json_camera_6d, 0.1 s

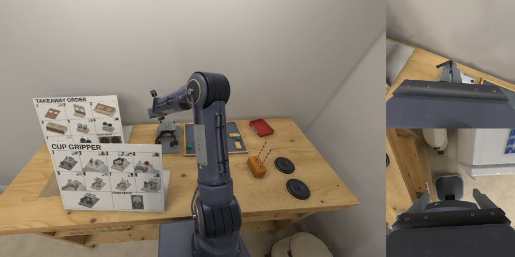R 406 368 241, 0 71 71, 11 70 -70, 110. L -198 -84 852, -26 4 97, 93 -26 26, 4. Base. Head 84 45. Camera 685, 0 -71 -71
{"right": {"position": [0.406, 0.368, 0.241], "rotation": [0.994, -0.074, 0.076, 0.106, 0.702, -0.704], "gripper": 0.110}, "left": {"position": [-0.198, -0.084, 0.852], "rotation": [-0.260, -0.965, -0.027, 0.931, -0.258, 0.259], "gripper": 0.004}, "base": [0.000, 0.000, 0.000], "head": [1.464, 0.784]}

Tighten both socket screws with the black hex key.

{"right": {"position": [0.406, 0.369, 0.241], "rotation": [0.994, -0.075, 0.076, 0.107, 0.703, -0.704], "gripper": 0.110}, "left": {"position": [-0.197, -0.083, 0.852], "rotation": [-0.278, -0.960, -0.041, 0.920, -0.279, 0.275], "gripper": 0.000}, "base": [0.000, 0.000, 0.000], "head": [1.464, 0.784]}
